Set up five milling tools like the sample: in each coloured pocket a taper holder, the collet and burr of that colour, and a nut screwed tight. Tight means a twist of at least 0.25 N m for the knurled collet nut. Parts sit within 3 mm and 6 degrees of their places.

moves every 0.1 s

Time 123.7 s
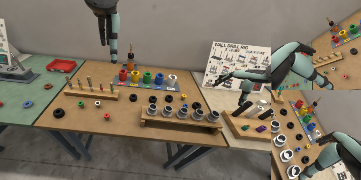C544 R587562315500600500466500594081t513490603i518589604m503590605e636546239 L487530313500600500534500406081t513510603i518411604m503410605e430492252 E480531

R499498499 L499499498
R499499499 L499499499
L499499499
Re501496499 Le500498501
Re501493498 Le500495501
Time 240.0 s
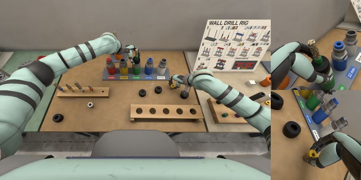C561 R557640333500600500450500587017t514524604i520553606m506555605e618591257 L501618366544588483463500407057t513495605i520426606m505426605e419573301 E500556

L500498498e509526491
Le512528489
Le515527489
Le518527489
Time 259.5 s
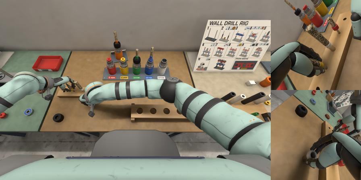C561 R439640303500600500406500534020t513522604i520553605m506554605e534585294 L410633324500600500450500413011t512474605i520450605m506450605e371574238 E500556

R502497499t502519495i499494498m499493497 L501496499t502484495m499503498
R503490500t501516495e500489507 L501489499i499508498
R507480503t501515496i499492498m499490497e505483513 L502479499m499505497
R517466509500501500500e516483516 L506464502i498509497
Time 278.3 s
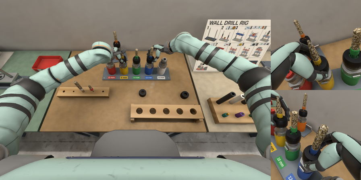C561 R523617365457589486470501595038t513513604i520564605m506563605e599571294 L481617365545589511522500403038t514488604i520437605m506437605e407582291 E500556

R499499494500547501500e493538485 L499499501499531500500
R499499495501551500500t502514498i498492499e479539491 L499498501500531500500
R498499496501552500500 L499498501500532499500
R498498496501553500500 L499498502500533499500
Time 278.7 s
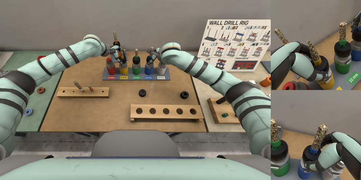C561 R523617364457588519543501590038t513513604i520564605m506564605e592586290 L481617365545589488475499403038t514487605i520437606m506437605e404574294 E500556

R497498497501553499500e434535500 L500498502500533500500
R496498498501547499500e423535493 L501498501500529500500t498486498
R497499497500537499500e430525489 L501498501500523499500
R498500497499523499500t502508499i500497499m500497499 L501498500500514499500t499493499i499504499m500503499
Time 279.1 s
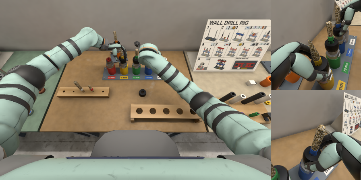C561 R523617364479588543591501542038t511512604i519563605m506563605e564600287 L481617365536588470437500423038t514488605i520438606m506437605e413574298 E500556

Rt501500500i501500500m500499500 Lt500499500i500499500m500499500
R500499499500495499500t501499500i500501500m500501500 L500498499500494501500t500501500
R501499499500484499500t501498500i500501500m500501500 L499498498500483501500t500501500i500498500m500498500
R501499500500473499500t501498500i499502500m500502500 L498499497500472501500t500501500i500498500m500498500
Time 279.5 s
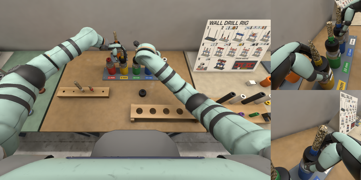C561 R523617364478588542589500545042t511511604i520565605m506565605e564601287 L481617365538588473443499418042t514490605i520436606m506436605e410573297 E500556

R502499501499463499500t500497500i500503500m500502500 L498500496500462500500t501502500i500497500m500497500e477497489
R503499501499457500500t500496500i500506500m500506500 L500499494500457500500t500506500i500492500m500494501e488513487
R504499501499454501500t501497500 L502498494500454500500t499504500i500493500e502525489
R503498501499452501500 L502498496501451500500t499501499m499496500
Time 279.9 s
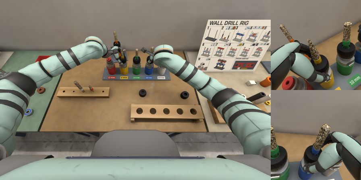C561 R523617365459589522546500589050t512507604i519570605m506570605e588592288 L481617364546589500503498400052t514494605i520429606m506430605e405577292 E500556

R502498502499451501500 L502498497501449500500t499499500i500499500
R502498503499450501500t500504500i501496500m500497500 L502498497501447500500t499497500i500502500m499504500
R502497504499450501500t500506500i501495500m500495500 L502498497501447501500t499494500i500503500m500505500
R501496505500453502500i500495500 L503498497501450502500t499495500i500504500m500505500e578538492
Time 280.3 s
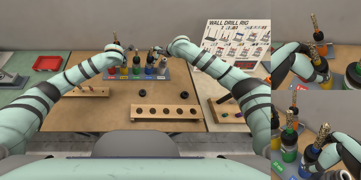C561 R523618365457589486473502596047t512509605i520568605m506569605e597579292 L481616365534588534573499431048t513492605i520429606m505432605e422590293 E500556

R499495503501462502500t500505500i500495500m500496500 L503499497500460502500t500496500i500504500m500505500e576532486
R498495500501473502500t500504500i500495500m500496500 L502502495499472502500t500501500i500504500m500505500
R498497499500487501500t500499500i500500501m500496500 L500501496499486502500t500501500i500505500m500499500
Rm500498500 Li500506500
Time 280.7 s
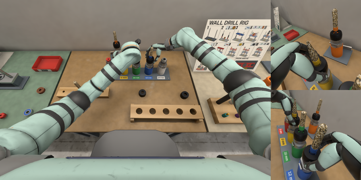C561 R523617365464588470436500577041t513512605i520566605m505565605e589577296 L481617364515588545595499468043t512490605i520434606m505434606e444599288 E500556

R499498498500502500500t500506500i499498500m500499500 L500500497500501501500i500506500m500500499
R500498498500505500500t501512499i499494499m500497500 L500499498500505500500t500499500i500502500m500501500
R500498498500513500500t501515498i499493499m500494499 L499499499500514500500t501494500i499504499m500504500
R501499498500523499500t501511498i500494499m500495499 L498499500500524500500t501488499i499506498m500506499
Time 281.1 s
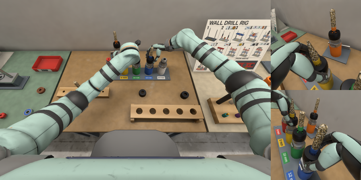C561 R523617365461588474444500583039t512513605i520565606m506565605e592578295 L481617364519588543591500459042t513489605i520436606m505434605e440599288 E500556

R501499497500536499500t501513498i500493499m500493498 L497499501499537500500t501486498i499508498m500507498e449491502
R500499495500545500500e514506488 L497499501499547500500
R499500494500548501500t501515498i499493499e499519489 L497499502500551499500t500486498i499509499m500507499
R499499495500549501500i498492499m499492498e483527494 L498499502499552499500
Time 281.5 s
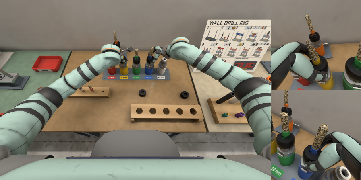C561 R523617365454589501504501600038t512514604i521565606m506565605e598580290 L481617365541589522547500412039t513488605i520437605m505436605e416591289 E500556

R498499496501550500500e469530500 L498499502499552499500
R498499497501550500500e455530503 L499499502499552499500
R498498497500550500500 L499499503500551499500e500478513
R497498497500548499500e427533495 L499499504500548499500
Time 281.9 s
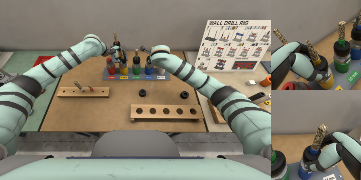C561 R523617365466588533571501570038t511512605i520563606m505564605e581593290 L481617365543589485470499404039t514487605i520437606m505435605e407579293 E500556

R497498497500538498500e427530489 L500498503500539498500
R498499497499527498500t504516498i500494499 L501498502500528498500
R499499498499515499500 L501498500501515499500t497486497
hold
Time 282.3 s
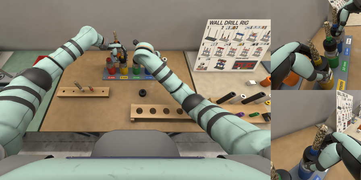C561 R523617364483588544594501534038t511513605i520563606m505564605e559601286 L481617365535588469433501426039t515488605i520437606m505437605e415577298 E500556

hold
hold
R500499499500499499500t503511498i499495499m500495499 L500498500499499500500t498490499i500506499m500504499
R500499499500496499500t501503500i500499500m500499500 L499498500499497500500t500497500i500502500m500501500
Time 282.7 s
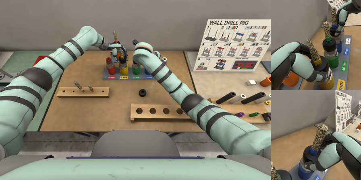C561 R523617364484588544594500534038t512513605i520564606m505564605e558601286 L481617365535588469433500426039t513489604i520438606m505437605e415577298 E500556

R501499500500488500500t500499500i500501500m500501500 L499498499500488501500t500501500i500499500m500499500
R501499500500478500500t499498500i500501500m500501500 L498499498500477501500i499498500m500498500
R502499500500466500500t499498500i500502500m500502500 L498499497500465501500t501501500i499497500m500497500
R503499501499457500500t499498500i500503500m500502500 L500499494500456500500t501502500i500498500m500497500e484511484
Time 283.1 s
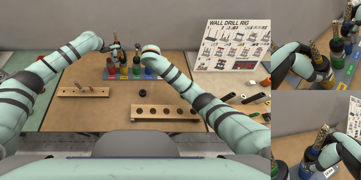C561 R523617364471588537578499563043t511511605i520566606m505566605e573599287 L481617365542589482462499407043t513490604i520435606m505435605e407577294 E500556

R504498501499452501500t500495500i500507500m500506500 L502499493500451499500t500506500i500493500m500493500e500526484
R503498501499450501500t501496500i500506500 L502498495500449500500t499503500i500493500e516530490
R503499502499449501500 L501498497501448500500m500496500
R502499503499449501500t501501500i500498500m501497500 L501498498501447500500t499496500i500502500m500503500
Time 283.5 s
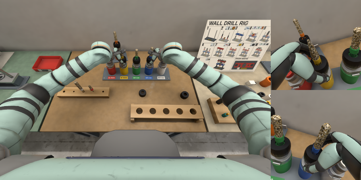C561 R523618365455589506515500599053t512506605i520572606m505572605e595586289 L481617365544588516536499407053t513494604i520428606m505428605e412589289 E500556

R502497503500450501500t501504500i500496500m501495500 L502499497501447501500t500494500i500503500m500505500
R502496504500452502500 L503499497500448502500i500503500m500505500
R500495504500460502500t500504500i500496500m500495500 L503499497500457502500t500495500i500504500m500505500e566514498
R498495502500470502500t500504500i500495500m500495500 L502500496500469502500t500501500i500504500m500505500
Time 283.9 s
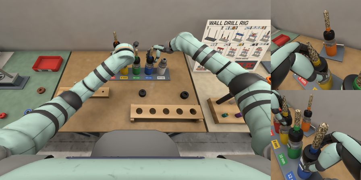C561 R523618365460589478453501588046t513510605i520568606m506567605e593578295 L481617365525588541586499450045t513489605i520431606m505433605e438599288 E500556

R497497499500484501500i500495500m500495500 L500500496499484502500t500502500i500505500m500505500
Rt500504500i500494500m500499500 Li500506500m500500499
R499498498500502500500t500502500i500498500m500499500 L500499497499501501500t500501500i500506499m500500499
R500498498500504500500t501508499i500497499m500497499 L500499498500503500500t500499500i500502499m500502499
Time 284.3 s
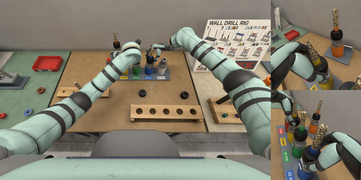C561 R523617365464588470437500578040t512511605i520564606m505564605e590577296 L481617364515588544595500468043t513491605i520436606m506434605e445600287 E500556

R500498497500511500500t502513498i499495499m500494498 L499499499500511500500t500493499i499504499m500505499
R501498497500521500500t502514498i499493499m500493498 L499499499499522500500t500488499i499506499m500507499
R501499496500534499500t502515497i499491498m500491498e520502488 L498499499499535500500t501486498i499508499m499508498e451493502
R500499495500543499500e515507487 L497499500500546500500t500492499i500506499m500506499
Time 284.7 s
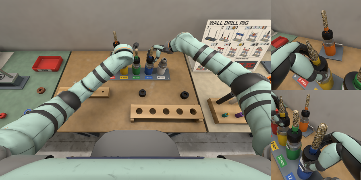C561 R523617365458589480457501590038t512513605i520564606m506563605e597578293 L481617364525588539584500446038t513487604i520437605m506435605e431598288 E500556

R499499494500547500500 L497499501500550499500t500492499m500507499
R498499495500549501500t502514498 L497499502499551499500t499490499i499507499
R498499495501550501500 L498499502499552499500t499488499i499507499m500508499
R498498496501550500500 L499499502499552499500
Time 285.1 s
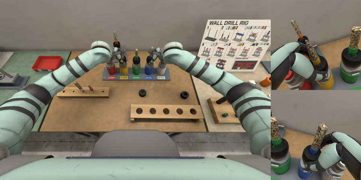C561 R523617364455588512528501596038t511513604i520564605m506563605e593587289 L481617365545589510523500403038t514487604i520437605m506436605e409586289 E500556

R497498497501550499500 L499499503500552499500
R496498497501549499500t504515498i499493499e428532497 L499499504500550499500t499489498
R496498497500540499500e431525493 L500498503500541499500
R497499497499529499500t505513499i499495500m500495499 L500498502500530498500t498490498i499506499m500505498
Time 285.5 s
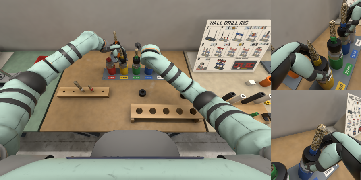C561 R523617364477588541588501548038t510512604i520562605m506562605e567600288 L481617365538589474445499417038t515488605i520438605m506437605e412578296 E500556

R498499498500516499500t502505500i500498500m500498500 L500498501500516499500t499496500i500502500m500502500
R499499499500503498500t500499500i500500499m500500499 L499498500500503500500t500499500i500499500m500499500
R500499500500490499500t500498500i500501500m500501500 L498498499500490500500t499500500i500498500m500498500
R500499500499479500500t500498500i500502500m500502500e527498500 L498498498500478500500t499501500i500498500m500497500
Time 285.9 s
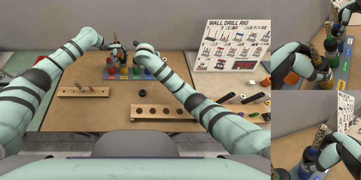C561 R523617364480588543591500541041t510511605i520564605m505564605e563601287 L481617365537588471439500421041t515489605i521436605m506435606e413578297 E500556

R501499500499467499500t500498500i500502500m500502500 L498499497500466501500t500502500i500498500m500497500e476502487
R502499501500458500500t500495500i500505500m500505500 L499500494499457500500t500504500i500494500m500494500e483512484
R503499501500452501500t501496500i500506500m500507500 L502499494500452500500t499505500i500493500m500494500e498524485
R504498501499450500500t502498500 L502498496501449500500t498503500i499494500e515529490
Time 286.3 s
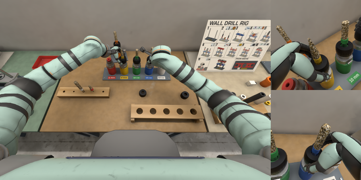C561 R523618364461589525552500585050t510507605i520569605m505569606e586593288 L481618364546589497495499400050t515493605i521431605m506430605e407583290 E500556

R504498502499449500500m500503500 L502497497501447500500t498501500i499497500
R502498503499449501500t502501500i500498500m500498500e524472506 L502498497501447500500t499498500i499502500m499502500
R502498504499450502500t501505500i500495500m500495500 L502499497501447501500t499495500i500504500m499505500
R501497505500452502500 L502499497500448501500i500504500
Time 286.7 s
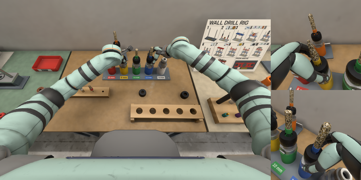C561 R523618364456589489478501597050t513507605i520569605m505570606e597581291 L481617365535588532569499427050t513492605i520430605m505430605e424596289 E500556

R500495504500460502500i500495500m500495500 L502499496500457502500t500496500i500505500m500505500
R498496501500469501500t500504500i500495500m500495500 L502500496499468502500t500496500i500505500m500505500
R498497499500482501500t500504500i500495500m500494500 L501500496499482502500i500505500m500505500e531498500
R498497498500495501500t500499500i500499500m500494500 Lt500501500i500505500m500500499
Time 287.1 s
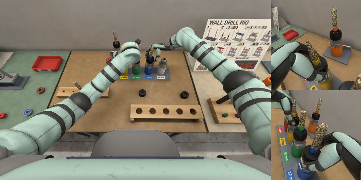C561 R523617365464588471437500578042t513511605i520565605m505565606e589578296 L481617364517588544594499466042t513489605i520435606m505434606e445600287 E500556

R499497498500501500500t500502500i500499500m500499500 L500499497500500501500t500501500i500501500m500501500
R499498498500503500500t500508499i499496499m500497498 L500499498500503500500t500495499i500502499m500503499
R500498498500511499500t501514498i499494499m500495498 L499499499499511500500t501489499i499505499m500506499
R501499497500520499500t501515498i499493499m500494498 L498499499499520500500t501486498i499507499m500508498
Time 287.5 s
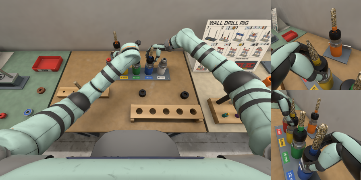C561 R523617365462588473442500582039t513512605i520564605m505564605e591578295 L481617364518588543592500461040t513488605i520436605m505435605e442600287 E500556

R502499496500532499500t501515498i499492499m500492498e520502487 L497499500500533500500i499507499e447488507
R501499495500543500500e517506486 L497499501500545500500t500486498i499509499m500509498
R499499495500548500500e504515489 L497499502499551500500
R499499495500549500500 L498499502499552499500
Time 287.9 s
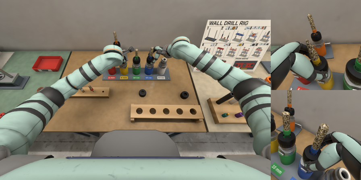C561 R523618365454589494489501599038t512513605i520564605m506564605e598581290 L481618365536589528561500420038t514487605i520437605m505436605e417592290 E500556

R499499495501549500500 L498500502499552499500t499486498i500507499
R498499496501550500500 L499500502499552499500
R498499497501550500500 L499499503500551499500
R497498497501548499500 L499498504500549499500
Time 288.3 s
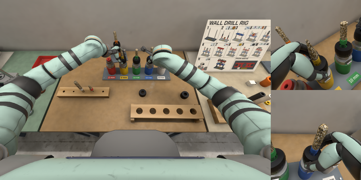C561 R523617364464588531567501574038t512512605i520563605m505563605e582594290 L481618365544589488477499403038t514487605i521437605m505436605e406579293 E500556

R497498497501541499500t503515498e432525494 L500498504500541499500
R497499498500531499500 L501498503500532498500
R498499498499519499500 L500497501501520499500
L500497500t497485497m500506499
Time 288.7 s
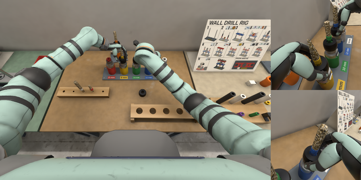C561 R523617364483588544594501535038t511512605i520563605m505563605e560601287 L481617365535588469434500425038t515488605i521438605m505437605e415577298 E500556

L500498500500502500500
R499498498500500499500
Rt504515498
L500499499
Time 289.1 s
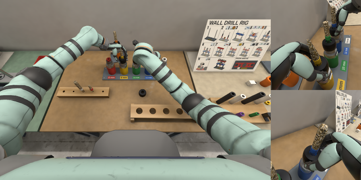C561 R523617364484588544594500534038t512513605i520564605m505564605e559601287 L481617365534588468432500426038t514488605i521438605m505437605e415576298 E500556

hold
Lt496485498
hold
hold
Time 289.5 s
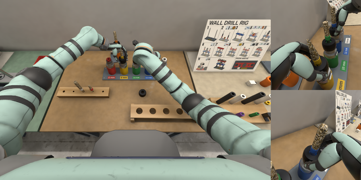C561 R523617364484588544594500534038t513513605i520564605m505564605e559601287 L481617365534588468432500426038t513488605i521438605m505437605e415577298 E500556

R499498500500499500500t501507499i500496499m500496499 L499498500500499500500t499492499i499503499m500503499
R499498500500497500500t499500500i500499500m500499500 L499498500500496500500t501500500i500499500m500501500
R500498500500488500500t500499500i500501500m500501500 L498498500500487500500t501501500m500499500
R501499500500478500500t500499500i500502500m500502500 L497498499500477500500t501501500i500498500m500498500
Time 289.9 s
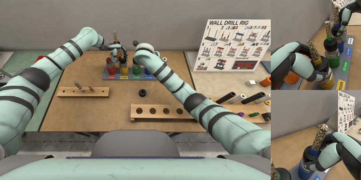C561 R523617364480588543591500542041t512511605i520564605m505565606e563601287 L481617365537589472440500420041t514490605i521436605m506436605e413577297 E500556

R502499500500467500500t501498500i500503500m500502500e553486505 L498499497500466500500t500502500i500498500m500497500
R503498500500459500500t500497500i500503500m500503500 L500499494500458500500t500502500i500498500m500497500e483508486
R504498501499453500500t500495500i500506500m500506500 L502498493500454500500t499505500i500493500m500494500e498523486
R503499501499450501500t500497500 L502498495500450500500t499503500i499493500e514529491
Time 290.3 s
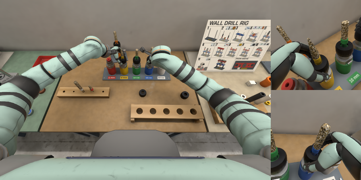C561 R523618364461589524552499585047t513508605i520568605m505569606e587592289 L481618364546589497496499400047t514492605i521433605m506432605e406580291 E500556

R503499502499450501500m500503500 L502498497501447500500t499501500
R502498503499450501500t500501500i500498500m500498500 L501498498501447500500t499498500i499502500m500502500
R502497504499450501500t500504500i500495500m500495500 L501499497501447501500t500495500i500505500m500505500
R501496505500451501500m500495500e490484515 L503498497501448502500t500495500m500505500e575531496
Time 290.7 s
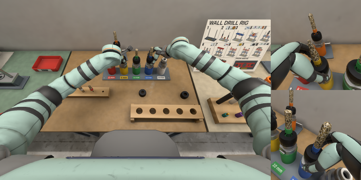C561 R523618364456589489478501598049t513508605i520569605m505570606e598579292 L481617365535588532569499427049t513492605i520431605m506431605e422594290 E500556

R500495504500459502500t500504500i500495500m500495500 L503499497500457502500t500496500i500505500m500505500
R498496501500469503500t500504500i500495500m500494500 L503500496499468501500t500496500i500505500m500505500
R498496500501483502500t500504500i500495500m500495500 L501500496499482501500t500496500i500505500m500505500
Rt500504500i500499500m500497500 Lt500501500i500505500m500501500
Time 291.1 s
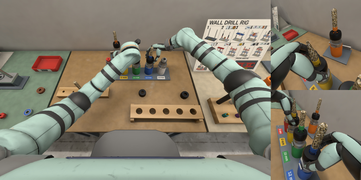C561 R523617365463588470436499577040t513512605i520565606m505564606e590577296 L481617364516588545595499468041t513488605i520436606m506434606e445600287 E500556

R498497497500501499500t500503499i500498499m500498499 L499500497499500502500t500497500i499502500m499503499
R499498497500503499500t500509498i499496499m500496498 L500500497499503501500t500490499i499504499m499505498
R500498498500511500500t501514498i499493499m500493498 L500500498500511500500t501485498i499506499m499508498
R501498497500520500500 L498500498499521500500
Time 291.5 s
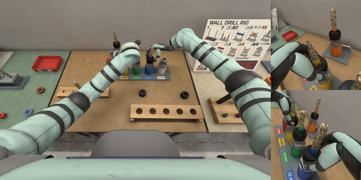C561 R523617365462588473443500582039t512513604i520564605m505563605e592577295 L481617364518588544592500461039t513487605i520436605m505435605e442600287 E500556

R501499496500531499500t502514498i499492499m500493498 L497499499499532500500t500486498i499508499m500510498
R500499495500541499500m500492498 L497499501499543500500
R499499494500546500500e505513490 L496500501499549500500t498486497e435471505
R498499495500548501500 L497500501499552500500e443467503
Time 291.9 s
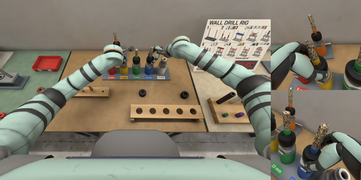C561 R523617364454589498497501600038t512514604i520564605m505564605e599578291 L481617365539588526554500416038t515487605i520437606m505436605e418593289 E500556

R498499496501549501500 L497500501499552500500
R498499496501550500500 L498500502499552499500
R497498496501550500500 L498500503499551499500
R496498497501548499500t504514498e434532499 L498499504500549499500t497487498
